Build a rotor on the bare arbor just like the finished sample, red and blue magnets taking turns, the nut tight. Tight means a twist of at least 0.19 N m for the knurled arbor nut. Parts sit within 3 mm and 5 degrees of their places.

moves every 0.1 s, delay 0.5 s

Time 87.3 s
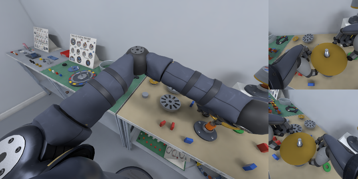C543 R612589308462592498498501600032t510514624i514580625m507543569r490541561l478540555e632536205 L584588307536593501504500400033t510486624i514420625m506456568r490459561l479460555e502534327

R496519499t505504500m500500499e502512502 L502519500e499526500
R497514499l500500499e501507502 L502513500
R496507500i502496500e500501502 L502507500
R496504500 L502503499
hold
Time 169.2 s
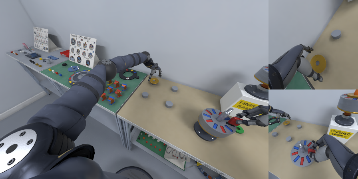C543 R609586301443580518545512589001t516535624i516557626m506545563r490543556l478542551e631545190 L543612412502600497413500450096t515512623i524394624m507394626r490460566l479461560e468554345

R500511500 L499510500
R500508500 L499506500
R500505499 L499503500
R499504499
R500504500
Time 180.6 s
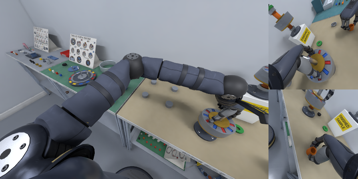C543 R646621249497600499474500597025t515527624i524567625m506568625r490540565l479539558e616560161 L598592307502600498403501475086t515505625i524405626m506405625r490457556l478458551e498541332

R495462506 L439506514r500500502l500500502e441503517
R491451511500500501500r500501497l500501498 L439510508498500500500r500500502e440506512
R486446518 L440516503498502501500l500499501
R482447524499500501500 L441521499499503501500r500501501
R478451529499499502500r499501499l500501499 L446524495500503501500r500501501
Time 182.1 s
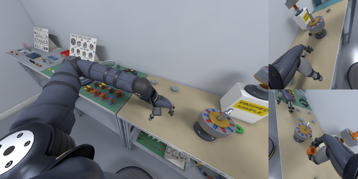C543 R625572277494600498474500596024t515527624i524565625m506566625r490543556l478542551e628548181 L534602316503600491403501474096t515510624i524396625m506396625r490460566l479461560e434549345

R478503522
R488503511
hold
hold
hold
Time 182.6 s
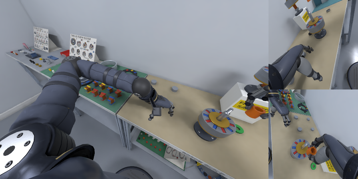C543 R604564301496600498474501597024t515527624i524565625m506566625r490543556l478542551e631533203 L533602316503600491403500474096t515510624i524396625m506396625r490460566l479461560e434549345

R500502500
R500505500
R500508500
R500511500
R500513500
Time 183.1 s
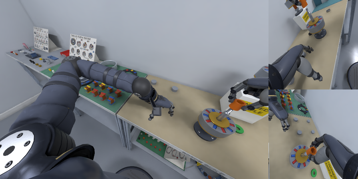C543 R598565307496600499474500597024t515527624i524565625m506566625r490543556l478542551e631531210 L533602316503600491403500474096t515510624i524396625m506396625r490460566l479461560e433549345

R500514500
R500514500
R500516500
R500520499
R500524499
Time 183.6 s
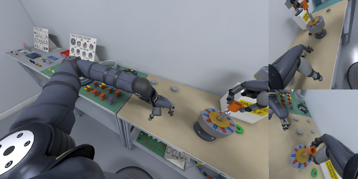C543 R598569307496600499474500597024t515527624i524565625m506566625r490543556l478542551e631532210 L533602316503600491403500474096t515510624i524396625m506396625r490460566l479461560e434549345

R500526499e501505499
R500525500
R500516500
R500507499
R500502499
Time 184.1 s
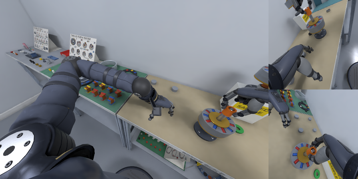C543 R598578307496600499474500597024t515527624i524565625m506566625r490543556l478542551e632535209 L533602316503600491403500474096t515510624i524396625m506396625r490460566l479461560e434549345

R499501500500500499500
R500500500
hold
Rt500513497i499494498m500493498
R500499500t500504499i500498499m500498499
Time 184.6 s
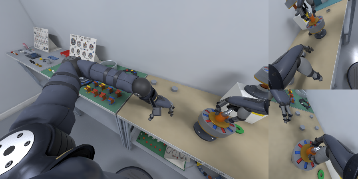C543 R598588307496600499474500597024t515527624i524565625m506566625r490543556l478542551e632538209 L533602316503600491403500474096t515510624i524396625m506396625r490460566l479461560e433549345

R500498500t500499500i500501500m500501500
R500497500t500498500i500502500m500502500
R500496500t500497500i500503500m500503500
R504487500500501500500t500496500i500504500m500504500
R510478499500503501500t500488500i500513500m500511500r500498504l501498503
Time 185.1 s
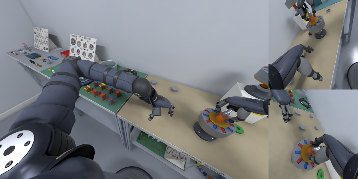C543 R598588307497600499474500597024t515527624i524565625m506566625r490543556l478542551e632538209 L533602316503600491403500474096t515510624i524396625m506396625r490460566l479461560e434549345

R526478496500505502500t500484500i500518500m500516500r500499504l500499503
R542484492500507502500r500498507l501498506
R553495486499507501500i500508500r500500504l500499503
R558505482499506501500r500500504l500500502e499510479
R559512479500504501500r500500502l500500502e498510478
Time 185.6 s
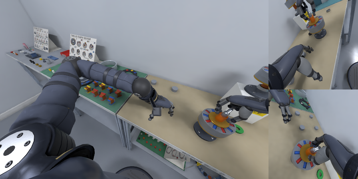C543 R598585307497600499475500597031t515523624i524569625m506570625r490543556l478542551e632537209 L533602316503600491403500474096t515510624i524396625m506396625r490460566l479461560e434549345

R557515476r500500502e498512480 L500500500
R554518473r500500502e498512483
R553520471r500500502l500500501e498509486
R552522470500498499500r500499501
R550524470500497499500r500499501l501500501
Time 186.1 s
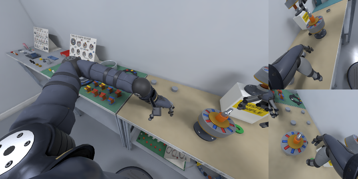C543 R621580301494600499486500599063t515508624i524587626m506586625r490541563l478540556e632540200 L533602316503600491403500474096t515510624i524396625m506396625r490460566l479461560e433549345

R547528468500496499500
R545530467500495498500
R541532468500494498500l500499501
R535532472500494498500
R523528480500496498500
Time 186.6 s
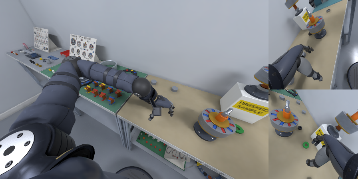C543 R651590286494600499486500599064t515507624i524587626m506586625r490541566l478540558e631546190 L533602316503600491403500474096t515510624i524396625m506396625r490460566l479461560e434549345

R512521489500497498500
R504511496
hold
hold
R500500500
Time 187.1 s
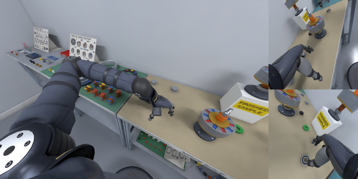C543 R675607269495600499477500597064t515507624i524587626m506586625r490540566l479539560e631550191 L533602316503600491403500474096t515510624i524396625m506396625r490460566l479461560e434549345

R500501500
R499506500
R498512500
R499516500
R500518500e501500505 Le500500499
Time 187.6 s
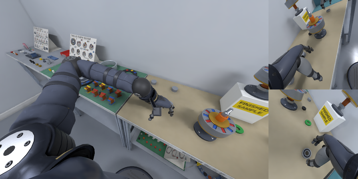C543 R678612266497600499474500597064t515507624i524587626m506586625r490540566l479539560e631551192 L533602316503600491403500474096t515510624i524396625m506396625r490460566l479461560e434549345

R500518500
R500515500
R499511499
R499505500
R499502500
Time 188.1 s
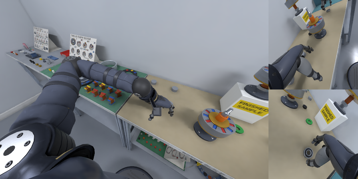C543 R678617266497600499474500597064t515507624i524587626m506586625r490540566l479539560e632552193 L533602316503600491403500474096t515510624i524396625m506396625r490460566l479461560e434549345

hold
R500500500
hold
Rt500505500i500497500m501496500
Rt500513500i500489500m501488500
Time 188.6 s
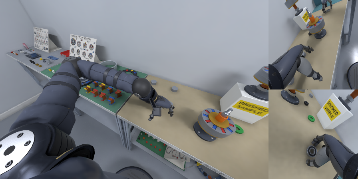C543 R678624266497600499474500597064t515507624i524587626m506586625r490540566l479539560e632554195 L533603316503600491403500474096t515510624i524396625m506396625r490460566l479461560e434550345

R501500500i500489500
Rt500511500i500488500m500489500
Rt500503500i500494500
Rt500501499i499499499m499498499
Rt501509499i499497499m499495498r500500498l500501498
Rt501517497i499494498m499492497r500500497l501500497
Rt501518497i499493499l501501497
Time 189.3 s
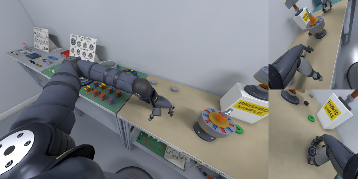C543 R678625266497600499474500597045t515517624i524578626m507577626r490540566l479539560e632554195 L533603316503600491403500474096t515510624i524396625m506396625r490460566l479461560e434550345

Rt501519496i499491498m500489497r500500497l501501497
R500497500r500500497
R500488501t500518496l500500498
R498475501r500500497l500500498
R492461504
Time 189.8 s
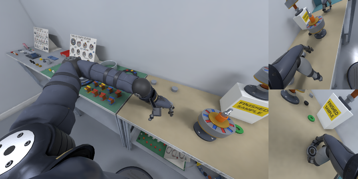C543 R678625266497600499474500597040t515519624i523574625m506574625r490540565l478539558e632554195 L533603316503600491403500474096t515510624i524396625m506396625r490460566l479461560e434550345

R484449508500499500500r500501497l500501498
R476447512
R470449515500499500500
R465453519500498500500i500492499r500501498l500501498
R461458521
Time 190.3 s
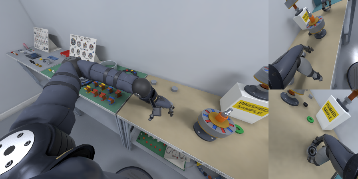C543 R677620266497600499474500597039t515519624i523573625m506574625r490540561l479540555e631553193 L533603316503600491403500474096t515510624i524396625m506396625r490460566l479461560e433550345

R457463523500499500500
R454466525500499500500i499492499r499501499e500489506
R451471525
R450474525
R450479526
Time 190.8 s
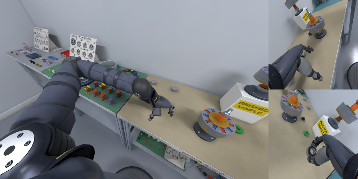C543 R664593274498600499472500596039t515519624i524573625m506574625r490541558l478541552e630549187 L533603316503600491403500474096t515510624i524396625m506396625r490460566l479461560e434550345

R448481527
R446485527500501501500
R446488527e501482524
R447493526500501501500e500481525
R451497523500502501500e499484526
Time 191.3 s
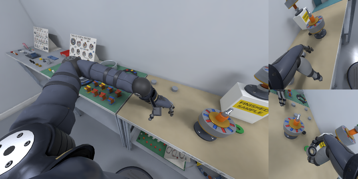C543 R639575287498600499471501596039t515519624i524573625m506574625r490542556l478542551e631543190 L533602316503600491403500474096t515510624i524396625m506396625r490460566l479461560e434549345

R462503517500502501500 Le500497500
R475506511
R488504504
R497501501
hold
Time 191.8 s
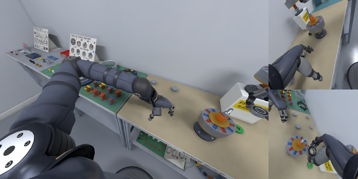C543 R610567302498600499472501596039t515519624i524573625m506574625r490542556l478542551e632535203 L533602316503600491403500474096t515510624i524396625m506396625r490460566l479461560e434549345

hold
R499502499
R499505499
R500507499
R500509499
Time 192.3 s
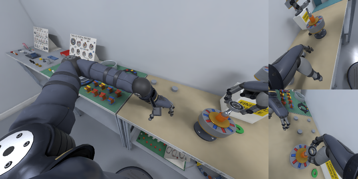C543 R598569307497600499474501597039t515519624i524573625m506574625r490542556l478542551e631532210 L533602316503600491403500474096t515510624i524396625m506396625r490460566l479461560e434549345

R500512500
R500514500500501500500
R500515500
R500515500
R500514499
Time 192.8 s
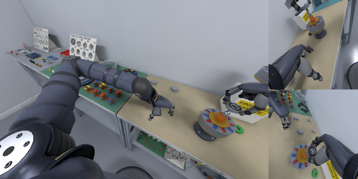C543 R597571307497600499474500597039t515519624i524573625m506574625r490542556l478542551e631533210 L533602316503600491403500474096t515510624i524396625m506396625r490460566l479461560e434549345

R500512499
R500509500
R499505500
hold
hold
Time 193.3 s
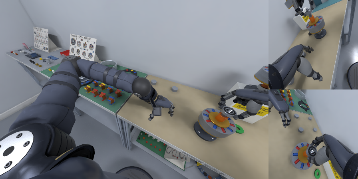C543 R598579307497600499475501597039t515519624i524573625m506574625r490542556l478542551e632535209 L533602316503600491403500474096t515510624i524396625m506396625r490460566l479461560e434549345

hold
Rt500509498i499496499m500495499
R500498500t501500500i500500501m500499500
R500497500t500499500i500502500m500501500
R501496500t500498500i500503500m500503500
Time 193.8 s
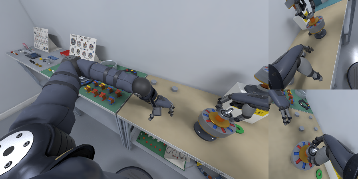C543 R597583307497600499475500597039t515519624i524573625m506574625r490542556l478542551e632537209 L533602316503600491403500474096t515510624i524396625m506396625r490460566l479461560e434549345

R507490501500499502500t500497500i500504500m500504500
R517487502499499504500t500492500i500509500m500508500r500499502l500499501
R536495504498500505500t500487500i500513500m500512500r501497503l501497503e500501499
R552506505499500505500r500499506l500499504
R558518504t500494500r500499504l500499503
R556529503500500499500r500500503l500501504
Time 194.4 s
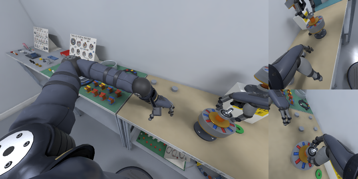C543 R598582307496600499474500597044t515517624i524575626m506577626r490542556l478542551e632537209 L533602316503600491403500474096t515510624i524396625m506396625r490460566l479461560e434549345

R552537501500500497500r500500502l501499504
R547542500501501496500r500500502l501499504e501511503
R539545500502501496500r500500502
R531545500501500496500r500500502
R519537500501500496500r500500502
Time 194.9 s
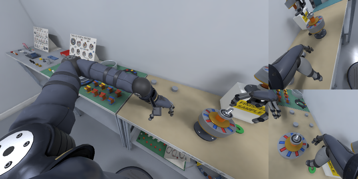C543 R621584309489599497474500596069t515504624i524589626m506589626r490540561l478540555e633540209 L533602316503600491403500474096t515510624i524396625m506396625r490460566l479461560e434549345

R508525500r500500502
R502511500
R499502500
hold
hold
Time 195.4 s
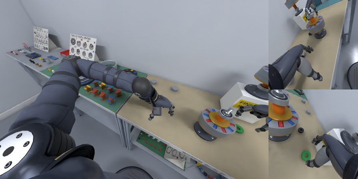C543 R643607309495600498474500597069t515504624i524589626m506589626r490540565l479539559e633547212 L533602316503600491403500474096t515510624i524396625m506396625r490460566l479461560e434548345

R500507500
R500513500
R500518500
R500521500
R500520500
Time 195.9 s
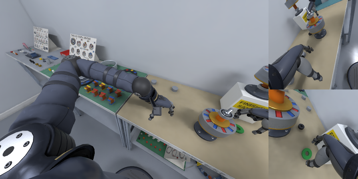C543 R645612309497600499474500597069t515504624i524589626m506589626r490540566l479539559e634549213 L533602316503600491403500474096t515510624i524396625m506396625r490460566l479461560e434548345

R500516500e500502504
R500510500
R500506500
hold
hold
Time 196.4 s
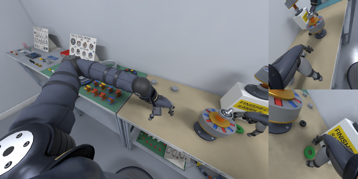C543 R645621309497600499474500597069t515504624i524589626m506589626r490540566l479539559e634552214 L533602316503600491403500474096t515510624i524396625m506396625r490460566l479461560e434548345

hold
R501502499t500509500i500493500m500492500
R501501500t500512500i500489500m500488500
R501501500t500512500i500489500
R501501499t500501500i499500500m500499500
Rt500508499i499497499m500498499r500500499l500500499
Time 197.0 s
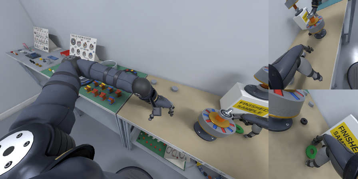C543 R645625310497600500474499597069t515504624i524589626m506588625r490540566l479539559e634554215 L533602316503600491403500474096t515510624i524396625m506396625r490460566l479461560e434549345

Rt501515498i499494499m500495499r500500497l500500497
Rt501519497i499490499m500491499l501500497
Rm500492499r500500497
Rt501518497i499490499m500490498r500500497l501501497
R500499500
R500489500r500500497
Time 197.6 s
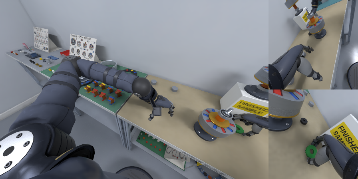C543 R645624310497600500474500597051t515514624i523580626m506580625r490540566l479539559e634554215 L533602316503600491403500474096t515510624i524396625m506396625r490460566l479461560e434549345

R499476500r500500497l500500498
R497461500
R494450500
R490444500500499500500t501519497r500501498l500501498e499479493
R485444499500498499500
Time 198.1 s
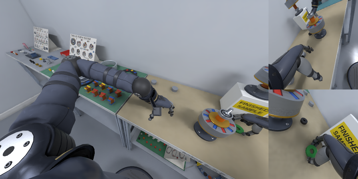C543 R645624309497600499474500597047t515516624i523578625m506579625r490540561l479540555e634554215 L533602316503600491403500474096t515510624i524396625m506396625r490460566l479461560e434549345

R478445499
R473448498499499499500r499501499l500501499
R466452498
R460457498500499500500
R454464498r500502499e497484498
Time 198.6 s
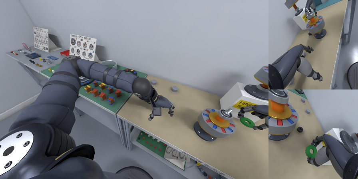C543 R643603310497600500474500597047t515516624i523578625m506578625r490540558l479540552e633546211 L533602316503600491403500474096t515510624i524396625m506396625r490460566l479461560e434549345

R450472497e497484500
R448483497499501501500e498489502
R450493498499502502500e498490504
R462502499
R476507499500501502500
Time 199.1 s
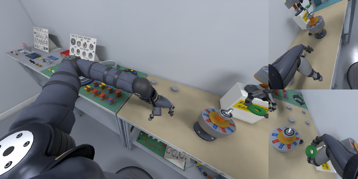C543 R626575309499600500472500596047t515516624i523578625m506579625r490541556l478542551e632538208 L533602316503600491403500474096t515510624i524396625m506396625r490460566l479461560e434549345

R489506499
R497503499
R500500499500500500500
hold
R500500500
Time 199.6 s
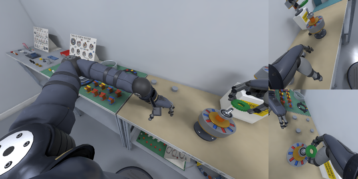C543 R601568307498600499474501596047t515516624i524578625m506579625r490543556l478542551e631532210 L533602316503600491403500474096t515510624i524396625m506396625r490460566l479461560e434549345

R500502500
R500505500
R500508499
R501511499
R501512500
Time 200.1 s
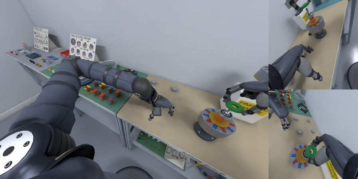C543 R598569307497600499474500597047t515516624i524578625m506579625r490543556l478542551e631532210 L533602316503600491403500474096t515510624i524396625m506396625r490460566l479461560e434549345

R500513500
R500513500
R499512500
R499509500
R500505500
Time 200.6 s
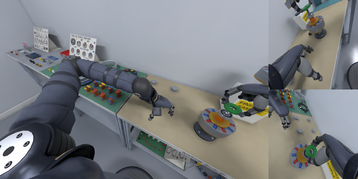C543 R598573307497600499474500597047t515516624i524578625m506579625r490543556l478542551e632533209 L533602316503600491403500474096t515510624i524396625m506396625r490460566l479461560e434549345

hold
hold
hold
Rt501509499i500495500m500495500
R500498499t499500500i500499500m500499500
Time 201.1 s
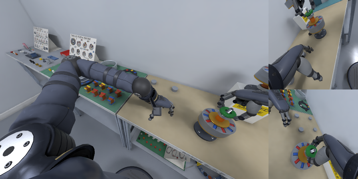C543 R598579307497600499474500597047t515517624i524578625m506579625r490543556l478542551e632536209 L533602316503600491403500474096t515510624i524396625m506396625r490460566l479461560e434549345

R500497500t500498500i500502500m500501500
R500496501500499500500t500497500i500503500m500503500
R503489503500494499500t500497500i500504500m500504500
R506484508500488499500t500492500i500507500m500508500r500499502l500499501
R512490518500480499500t500491500i500508500m500507500r500497503l500498505
R518503529501475499500r500498506l500499504e498500533
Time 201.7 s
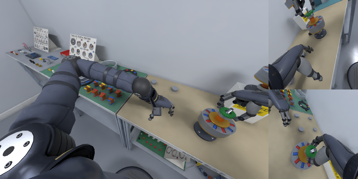C543 R598579307497600499474500597049t515515624i524579626m506580625r490543556l478542551e632536209 L533602316503600491403500474096t515510624i524396625m506396625r490460566l479461560e434549345

R521523535501474499500r500499504l501498504
R521539535501475499500m500501500r500500503l501499504
R517550530501478499500r500500502l501499504
R513554524501481499500r500500502l500501503
R509553517501484499500r500500502l500500502e492526530
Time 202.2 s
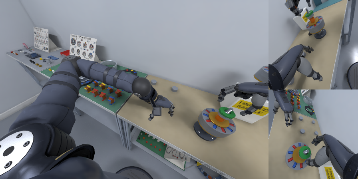C543 R602574313498600499453500588066t515507624i524587626m506588625r490541558l478540553e632535215 L533602316503600491403500474096t515510624i524396625m506396625r490460566l479461560e434549345

R505548511501487499500r500500502e492520525
R503535506501490499500r500500502
R501521502501494500500r500500502
R500509500
hold
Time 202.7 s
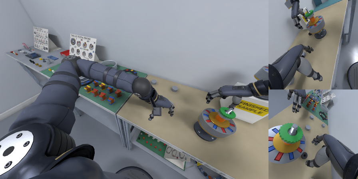C543 R611598329500600499421500561070t515504624i524589626m506589625r490540563l479539559e629545237 L533602316503600491403500474096t515510624i524396625m506396625r490460566l479461560e434549345

R500499499500500499500
hold
R500501500t500504500i500497500m500496500
R500506500t500505500m500495500
R500511500t500505500i500496500m500495500
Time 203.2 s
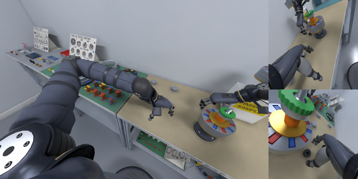C543 R612612331500600500414500551070t515504624i524589626m506589625r490540566l479539559e626553245 L533602316503600491403500474096t515510624i524396625m506396625r490460566l479461560e434549345

R500516500t500505500i500496500m500495500
R499518500t500504500i500496500
R499517500t500501500i500501500m500499500
R500514499t500505500i500498500m500497500r500500499
R500509499t500501500m500499500r500500501
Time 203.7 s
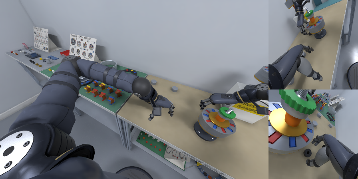C543 R612614331500600500414500551063t515508624i524586626m506585625r490540566l479539559e627554245 L533602316503600491403500474096t515510624i524396625m506396625r490460566l479461560e434549345

R500506500t500504500i500497500m500497500r500500499
Rt500499500m500501500r500500501
hold
hold
R501499500t500508500i500492500m500491500
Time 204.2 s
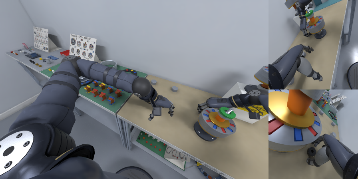C543 R612622331500600500414500551054t515513624i524583626m506581625r490540565l479539559e626558246 L533602316503600491403500474096t515510624i524396625m506396625r490460566l479461560e434549345

Rt500512500i500488500m500488500
R500500501i500487500m500488500
Rt500501500i500498500m500499500
R500500500t500508498i499496498m500496498r500500498l500501499
Rt501517496i499493498m500493497r500500497l501500497
Rt502522494i499489497m500490496l501501497
